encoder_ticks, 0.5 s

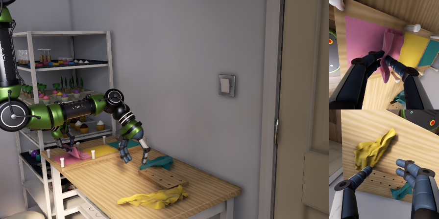R joints 4 -6 102 -36 -72 -113, 470 -307 942, 9 0 -100, -42 91 -3, 53, tips 0 -35 146, 12 34 147, -12 34 147. L joints 0 -24 93 -65 -11 -113, 423 255 853, 40 11 -91, 90 14 42, 0, tips 0 9 147, 12 -7 148, -12 -6 149. Torso joints 802. Base. Camera -134 -1303 1383, 59 78 -21, 80 -60 -3
2091,1976,3207,1640,1223,765,53,0,-35,146,12,34,147,-12,34,147,2051,1777,3101,1308,1928,760,0,0,9,147,12,-7,148,-12,-6,149,802,0,0,2048

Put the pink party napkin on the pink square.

2091,1975,3207,1640,1223,765,53,0,-35,145,12,35,147,-12,35,147,2051,1773,3096,1262,1931,806,0,0,-7,139,12,7,142,-12,9,142,802,0,0,2048
